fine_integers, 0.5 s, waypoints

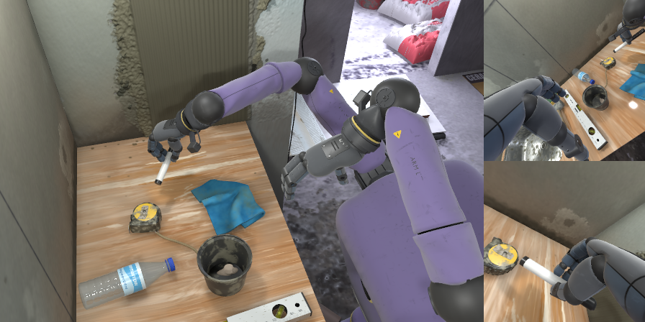R 653 -406 142, 8 -10 -99, 89 -45 12, 11, tips 17 19 106, 26 45 107, 7 45 107. L 409 -62 338, 0 0 -100, -100 0 0, 83, tips 17 11 104, 26 -92 107, 7 -92 107. Camera 668 429 933, -17 -69 -71, -97 24 0
65311,-40626,14152,25689,15706,179,1076,1699,1852,10592,2632,4487,10651,718,4490,10652,40948,-6150,33758,22218,-22207,-61,8260,1676,1079,10424,2632,-9177,10656,718,-9177,10656

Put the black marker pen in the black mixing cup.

61465,-31322,16374,19263,20200,-1894,0,1711,3019,10376,2632,3714,10259,718,3929,10404,40965,-6153,33748,22219,-22207,-33,8260,1676,1079,10424,2632,-9177,10656,718,-9177,10656
